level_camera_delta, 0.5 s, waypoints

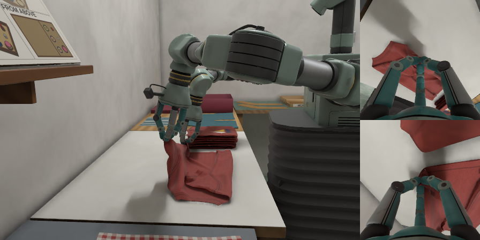R 10 312 1158, -25 97 4, 62 19 -76, 3, tips 0 -7 148, 9 6 147, -9 6 147. L -42 211 844, -25 97 4, -89 -24 38, 2, tips 0 8 148, 7 -5 147, -8 -3 146. Base. Camera 368, 0 20 98, 100 2 0

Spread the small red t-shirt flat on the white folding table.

R499500500500500499522t500524484i472483478m528483478 L499500500500500500526t500475484i472517477m530516477 B500500500
